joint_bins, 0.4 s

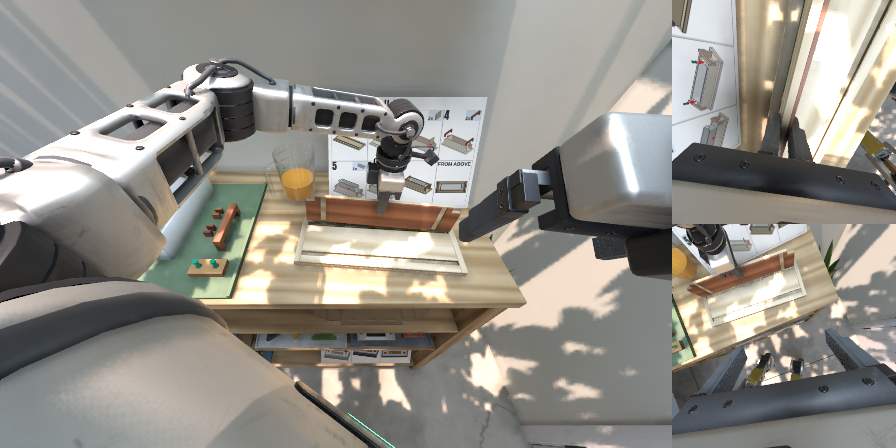R joints -37 147 77 133 -69 68 -104, 313 -58 318, 38 14 -91, 34 -94 0, 110. L joints 90 28 -101 80 -88 81 -14, 512 145 97, -2 3 -100, -90 -43 0, 12. Torso joints 458. Base. Head 30 48. Camera 108 39 480, 58 34 -74, 50 -87 0

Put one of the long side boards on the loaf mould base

128 128 128 128 128 128 128 255 126 129 127 130 124 125 131 0 128 128 128 128 128 128
